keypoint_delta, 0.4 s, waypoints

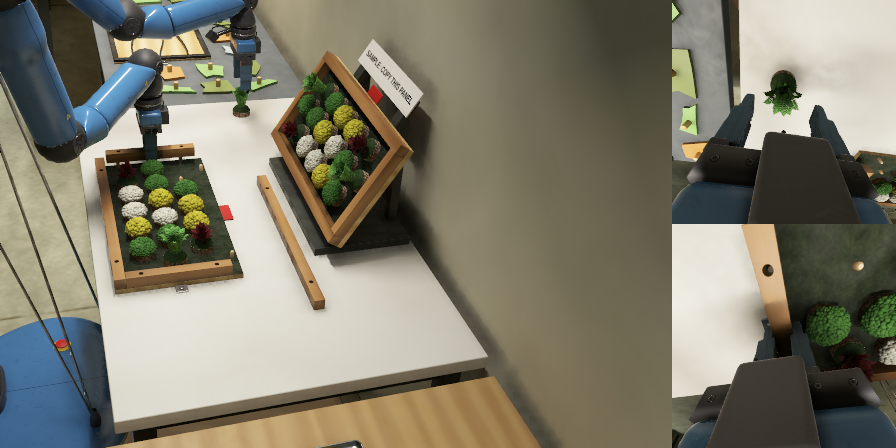R -372 981 1737, 0 100 0, 31 0 -95, 21. L -183 923 2068, 0 100 0, 30 0 -95, 74. Base. Camera 1027, 4 55 83, 100 -8 0

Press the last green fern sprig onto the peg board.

R499507499504500490497500512 L500500500 B500500500
